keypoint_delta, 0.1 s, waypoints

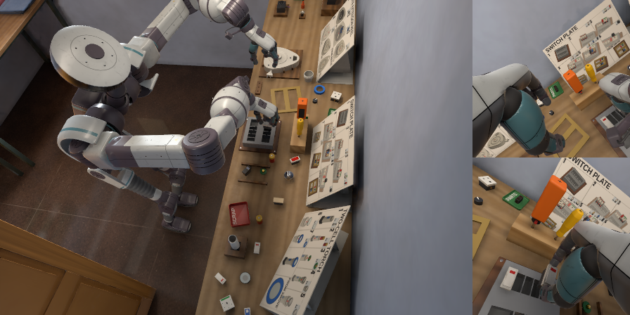R -5 1207 903, 0 100 -1, 94 0 -34, 23, tips 21 28 153, 22 87 154, 9 55 79. L 1 990 1068, 0 100 0, -94 0 33, 41, tips 21 -16 153, 21 -100 154, 9 -54 93. Base. Camera 1335, -11 85 51, 99 13 0

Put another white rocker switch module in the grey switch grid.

R503525538514501496487501514t502523495i503479495m500500500 L501500501494499500503499498t500500500i500499500m500500500 B500500500
